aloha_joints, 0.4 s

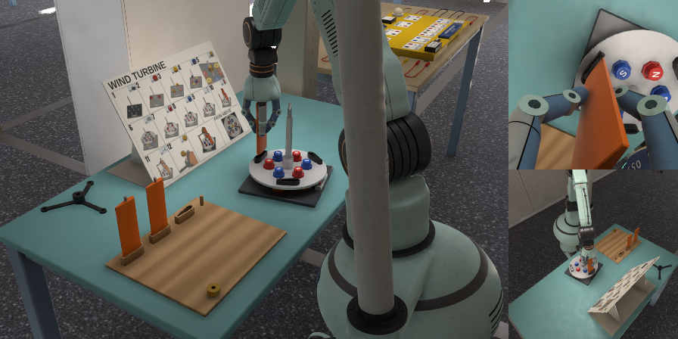R joints 34 17 113 8 41 139, 347 -250 134, 1 -2 -100, -100 -2 -1, 9, tips 0 -14 147, 10 6 144, -10 7 145. Torso joints 230. Base. Camera -242 794 713, 44 -75 -50, -86 -50 0
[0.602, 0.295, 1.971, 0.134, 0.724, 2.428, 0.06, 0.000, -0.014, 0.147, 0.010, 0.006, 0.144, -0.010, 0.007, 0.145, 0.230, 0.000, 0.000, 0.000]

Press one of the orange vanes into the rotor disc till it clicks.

[0.587, 0.289, 2.006, 0.123, 0.657, 2.484, 0.00, -0.001, 0.005, 0.136, 0.009, -0.004, 0.141, -0.003, -0.008, 0.138, 0.230, 0.000, 0.000, 0.000]
